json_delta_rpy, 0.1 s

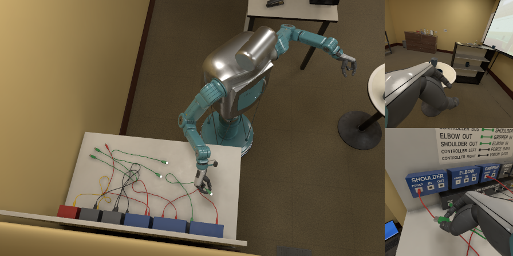R 388 -540 150, 69 6 -72, 9 -100 0, 3, tips 17 34 124, 17 59 125, 7 45 63. L 391 559 232, 69 -32 -64, -42 -91 0, 17, tips 15 -25 124, 15 -69 125, 6 -43 74. Base. Camera 610 -732 1781, -32 20 -92, 62 79 -4

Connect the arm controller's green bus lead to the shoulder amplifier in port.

{"right": {"position": {"x": 9.9, "y": -6.8, "z": 4.5}, "rotation": {"roll": -0.1, "pitch": -0.4, "yaw": -5.4}, "grip": 0.00, "thumb": {"thumb_x": 0.0, "thumb_y": 3.1, "thumb_z": -2.0}, "index": {"index_x": -0.1, "index_y": -4.0, "index_z": -2.0}}, "left": {"grip": 0.18}}
